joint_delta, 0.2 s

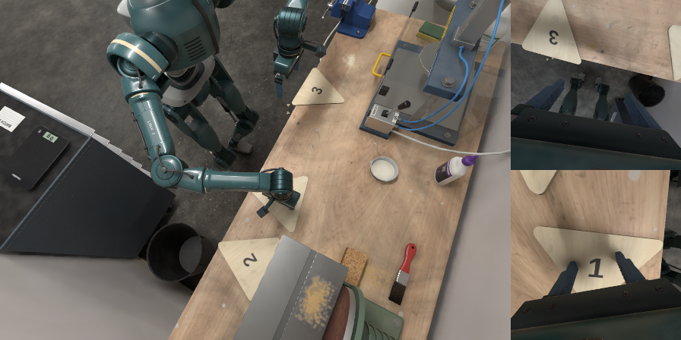R joints 70 44 -75 71 -103 86 -64, 550 -319 898, 0 1 -100, -100 1 0, 70. L joints 103 17 -89 96 -77 93 -100, 416 9 1088, 0 0 -100, 0 -100 0, 110. Torso joints 430. Camera 633 -510 1752, -24 28 -93, 88 47 -8

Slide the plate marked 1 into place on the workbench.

R496499499495498494499501 L500498500497500500499500
